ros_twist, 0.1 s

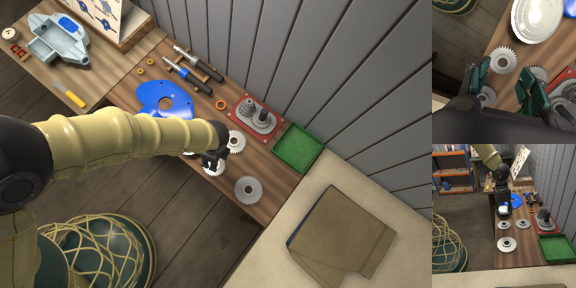R 726 -227 107, 1 0 -100, 97 25 1, 61. Camera 539 -383 1030, 24 19 -95, 63 -78 0

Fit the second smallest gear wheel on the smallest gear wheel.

twist: {linear: {x: -0.002, y: 0.001, z: -0.148}, angular: {x: 0.00, y: 0.00, z: 0.00}}
gripper: {position: 0.061}
